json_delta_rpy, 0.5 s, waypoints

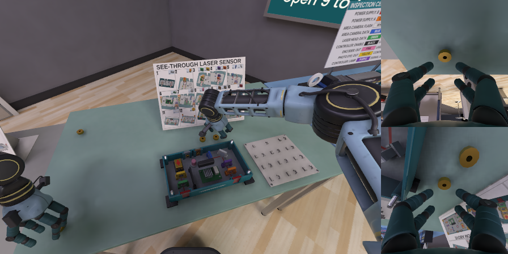R 580 -126 48, 28 -29 -91, 71 71 0, 40, tips 19 -28 131, 19 28 131, -19 28 131, -19 -28 131. L 202 396 50, -40 -12 -91, 27 -96 1, 40, tips 18 28 131, 19 -28 131, -19 -27 131, -19 28 131. Base. Head 0 47. Camera 132 2 550, 68 0 -73, 0 -100 0

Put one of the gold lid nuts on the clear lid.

{"right": {"position": {"x": 0.0, "y": -2.0, "z": -0.5}, "thumb": {"thumb_x": 0.0, "thumb_y": 0.1, "thumb_z": 0.4}, "index": {"index_x": 0.0, "index_y": 0.1, "index_z": -0.1}, "middle": {"middle_x": 0.0, "middle_y": 0.1, "middle_z": -0.1}, "ring": {"ring_x": 0.0, "ring_y": -0.5, "ring_z": 0.2}}, "left": {"position": {"x": 0.5, "y": -0.2, "z": -1.1}, "rotation": {"roll": 0.4, "pitch": -0.1, "yaw": -0.1}, "thumb": {"thumb_x": 0.0, "thumb_y": -0.5, "thumb_z": 0.3}, "index": {"index_x": 0.0, "index_y": 0.4, "index_z": 0.6}, "middle": {"middle_x": 0.0, "middle_y": -0.3, "middle_z": 0.0}, "ring": {"ring_x": 0.0, "ring_y": -0.4, "ring_z": 0.1}}, "head": {"pan": 0.1, "tilt": 0.0}}
